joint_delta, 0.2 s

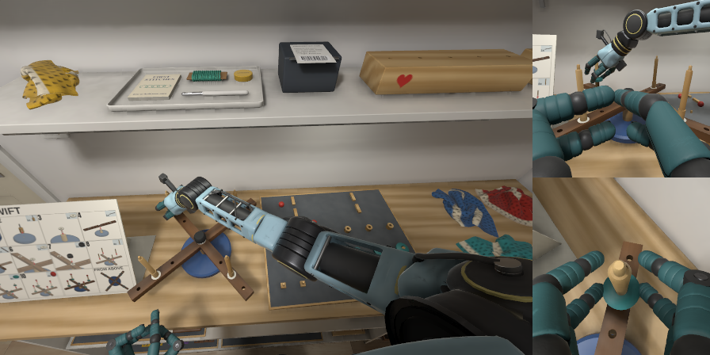R joints 44 -9 -38 45 22 -39 87, 665 74 139, 60 42 -68, 57 -82 0, 31, tips 19 -23 131, 19 23 131, -19 24 131, -19 -25 131. L joints -51 20 -13 115 -2 38 95, 320 136 192, 89 -43 16, -43 -90 1, 0, tips 1 0 133, 19 -13 105, -19 -13 106, -19 13 105. Torso joints 823. Base. Head -24 46. Camera 126 -32 725, 64 -28 -72, -41 -91 0

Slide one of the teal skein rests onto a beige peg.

R502497500490501506497499t500500500i500500501m500469487r500530488 L500500500500500500500501t500500500i500500500m500500500r500500500 B500500500
